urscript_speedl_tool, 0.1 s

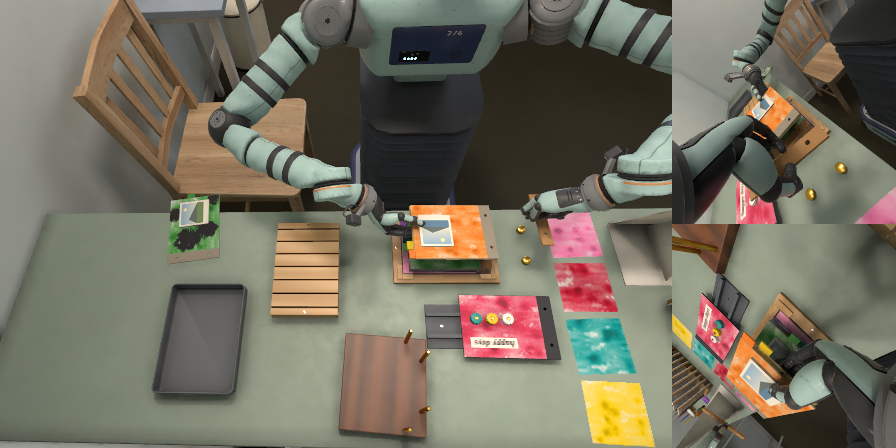R 130 784 386, 99 -4 -15, 3 100 -9, 8, tips 14 32 103, 19 54 106, 5 52 105. L 363 766 386, 0 100 0, 100 0 -1, 9, tips 14 -23 91, 15 -53 92, 5 -37 55. Base. Camera 883, -5 89 45, 100 5 0

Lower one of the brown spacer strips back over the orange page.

speedl(in_tool([0.000, 0.000, 0.000, 0.00, 0.00, 0.00]), a=5) # right
rq_move(255) # right
set_thumb([0.000, 0.000, 0.000]) # right
set_index([0.000, 0.000, 0.000]) # right
set_middle([0.000, 0.000, 0.000]) # right
speedl(in_tool([0.000, 0.000, 0.000, 0.00, 0.00, 0.00]), a=5) # left
rq_move(255) # left
set_thumb([0.000, 0.000, 0.000]) # left
set_index([0.000, 0.000, 0.000]) # left
set_middle([0.000, 0.000, 0.000]) # left
set_base([0.000, 0.000, 0.00])
